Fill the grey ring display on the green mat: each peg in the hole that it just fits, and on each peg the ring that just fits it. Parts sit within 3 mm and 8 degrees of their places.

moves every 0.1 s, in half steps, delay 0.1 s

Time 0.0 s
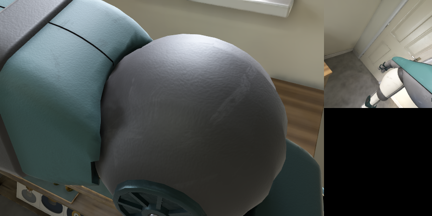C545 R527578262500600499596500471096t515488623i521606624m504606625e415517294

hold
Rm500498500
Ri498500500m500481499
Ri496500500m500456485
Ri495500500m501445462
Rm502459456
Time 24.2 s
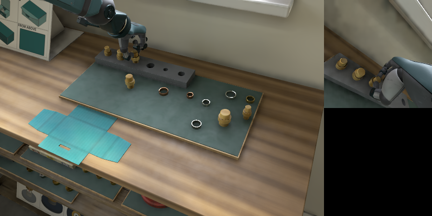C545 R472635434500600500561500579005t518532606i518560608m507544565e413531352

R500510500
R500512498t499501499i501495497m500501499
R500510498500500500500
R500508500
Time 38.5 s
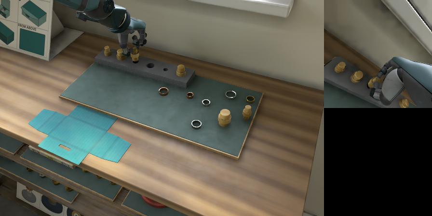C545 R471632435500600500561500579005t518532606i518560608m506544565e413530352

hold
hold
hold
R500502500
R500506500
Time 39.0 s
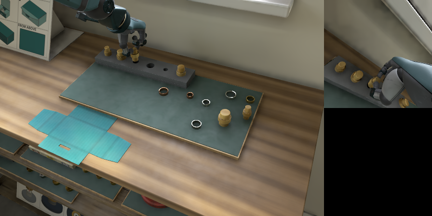C545 R471632435500600500561500579005t518532606i518560608m506544565e413530352

R502510500
R502512500
R500510500
R500506500
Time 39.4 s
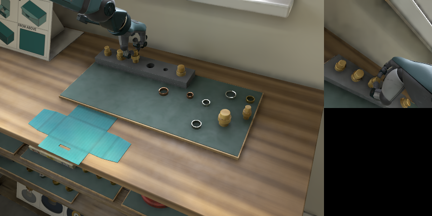C545 R472634435500600500561500579005t518532606i518560608m506544565e413531352

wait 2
R500500500
hold
R500502500
R500504500
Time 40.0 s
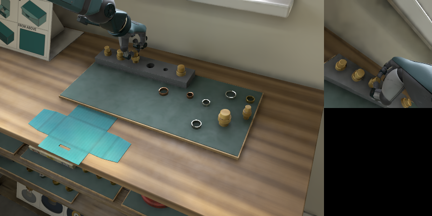C545 R472635435500600500561500579005t518532606i518560608m506544565e413531352

R500508500
R500510498
R500510498
R500508498
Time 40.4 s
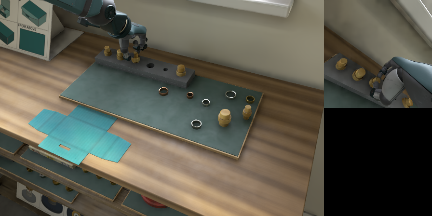C545 R472636435500600500561500579005t518532606i518560608m506544565e414532353

hold
hold
R500502500
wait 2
Rt499501499i500498499
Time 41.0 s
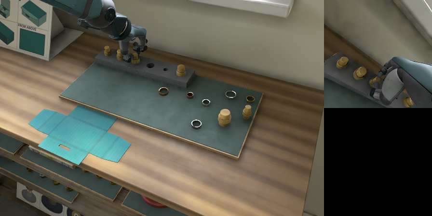C545 R471637435500600500561500579005t518532606i518560608m506544565e414532353

Rt500500501i500499500
Rt500497500i500502500
Rt500495501i500504500
Rt499489499i499512499m500500502
Rt499491500m500500506
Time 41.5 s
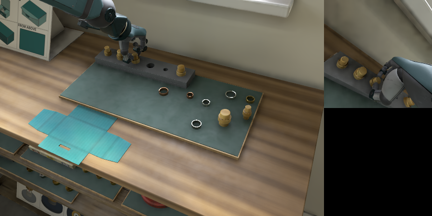C545 R471638435500600500561500579011t518528607i518563608m506544565e414532353

Rt499495500i499507500m500500506
Rm500500506
R503492497m500500504
R507476494
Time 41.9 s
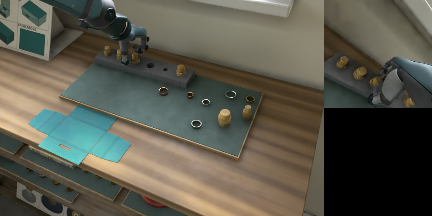C545 R471638435500600500561500579022t516521607i517572608m506543572e414532353

R520466479500506500500
R541466457500512500500
R562476438500516500500
R573488425500518500500
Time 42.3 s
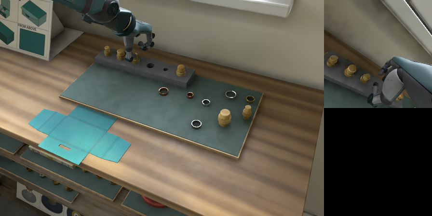C545 R477631429500600500565500576022t516521607i517572608m506543574e414529350

R575498417498520500500
R578500414498520500500m500500501
R580498413500520500500
R578498414500520500500
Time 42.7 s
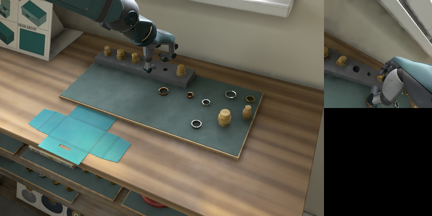C545 R493630412499600500575501566022t516521607i517572608m506543574e418528343

R576500414500520500500
R579502416500520500500
R581502415500520498500
R578502414500520498500
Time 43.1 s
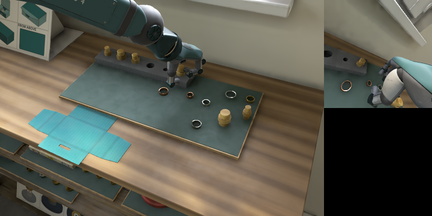C545 R508630396499600500584501554022t516521607i517572608m506543575e424529337

R576502414500518500500
R575504417500518500500
R565506427500516500500
R550506443500512498500
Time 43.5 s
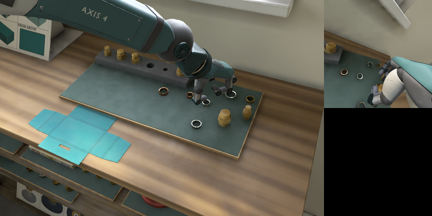C545 R524631379499600500591501542022t516521607i517572608m506543575e431532332

R531506464500506498500
R514508482
R504506493
R501504498500500500500
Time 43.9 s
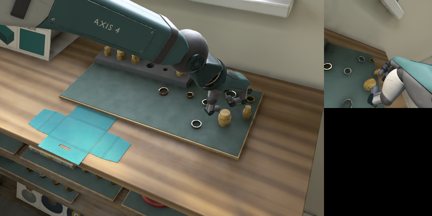C545 R529633373500600500592500539022t516521607i517572608m506543575e435534330

hold
R500500500
hold
R500504500
R499516502
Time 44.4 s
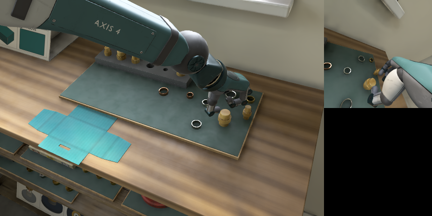C545 R529633373500600500592500538022t516521607i517572608m506543575e435534330

R499524502
R498526500
R500520500
R500512500
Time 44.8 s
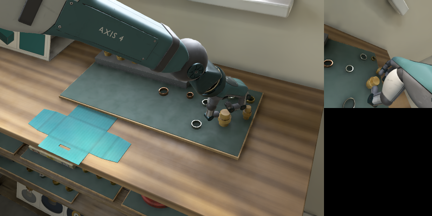C545 R529637373500600500592500539022t516521607i517572608m506543575e436536330

hold
R500502500
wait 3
R500502500t501505500i500495500
R500504500
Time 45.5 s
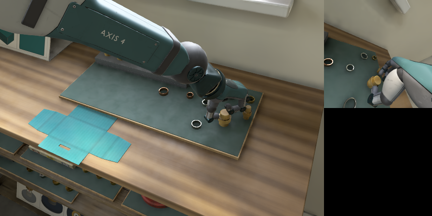C545 R529639373500600500592500539022t516521607i517572608m506543575e437537330

Ri501495500
Rt500502500i501495500
Rt500502500i501495500
Rt500502500i500495500
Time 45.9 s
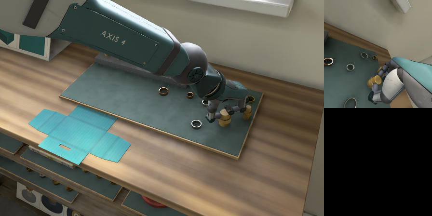C545 R529639373500600500592500539014t517526607i518566608m506543575e437537331

Rt500503500i500495500
Rt500499499i500499499
Rt500502498i500498498m500500498
Rm500500497
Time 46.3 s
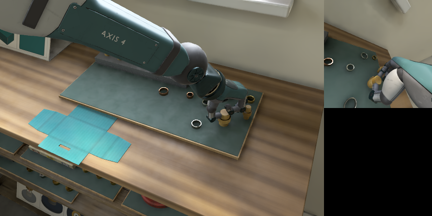C545 R529639373500600500592500539011t517527607i518563608m506543575e437537331

R500498500t501504499i501497499m500500497
R499484502m500500497
R494468510500498500500i501496499m500500497
R476456530500494500500m500500497
